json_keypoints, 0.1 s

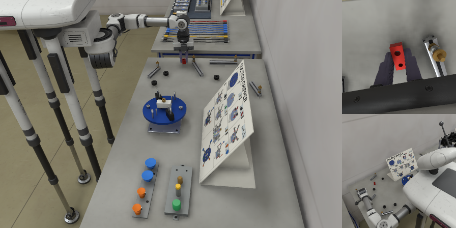R 609 310 32, 0 0 -100, 100 3 0, 20. Base. Camera 607 -1133 820, -5 77 -63, 100 2 -5
{"arm": {"points": [608.9, 310.8, 151.5, 589.1, 309.8, 31.5, 628.5, 311.1, 31.5]}, "base": [0.0, 0.0, 0.000]}

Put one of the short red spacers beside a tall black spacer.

{"arm": {"points": [609.4, 304.5, 197.5, 599.3, 303.9, 77.5, 619.3, 304.4, 77.5]}, "base": [-0.1, 0.1, 0.000]}
